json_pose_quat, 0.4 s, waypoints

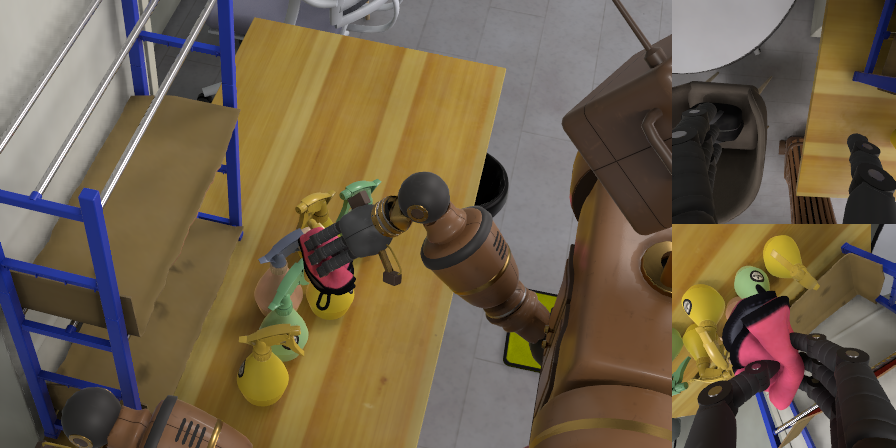R 509 -215 309, 61 1 -79, 49 78 39, 12, tips 0 -12 143, 23 12 145, 0 17 147, -23 11 145. L 699 237 222, 0 0 -100, 0 -100 0, 126, tips 0 76 145, 23 -74 147, 0 -74 147, -23 -74 147. Camera 278 818 1640, 13 -63 -76, -97 -25 4
{"right": {"position": [0.509, -0.215, 0.309], "rotation": [0.302, 0.312, 0.894, 0.113], "gripper": 0.012, "thumb": [0.000, -0.012, 0.143], "index": [0.023, 0.012, 0.145], "middle": [0.000, 0.017, 0.147], "ring": [-0.023, 0.011, 0.145]}, "left": {"position": [0.699, 0.237, 0.222], "rotation": [0.000, -1.000, 0.000, 0.000], "gripper": 0.126, "thumb": [0.000, 0.076, 0.145], "index": [0.023, -0.074, 0.147], "middle": [0.000, -0.074, 0.147], "ring": [-0.023, -0.074, 0.147]}}

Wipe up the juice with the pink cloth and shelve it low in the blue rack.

{"right": {"rotation": [0.302, 0.314, 0.893, 0.114], "gripper": 0.000, "thumb": [0.000, 0.004, 0.135], "index": [0.023, 0.005, 0.142], "middle": [0.000, 0.004, 0.143], "ring": [-0.023, 0.004, 0.142]}, "left": {"position": [0.699, 0.237, 0.223]}}
